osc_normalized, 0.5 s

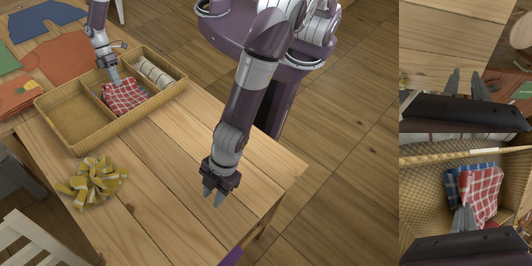R 400 -411 50, 12 50 -86, -4 87 50, 3. L 506 262 146, 24 4 -97, 0 100 4, 30. Base. Camera 743 462 831, -42 -44 -79, -72 69 -1

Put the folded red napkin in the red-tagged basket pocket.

[0.000, -0.003, 0.005, 0.000, 0.000, 0.000, 0.85, 0.000, 0.000, 0.000, 0.000, 0.000, 0.000, 0.37, 0.000, 0.000, 0.000]
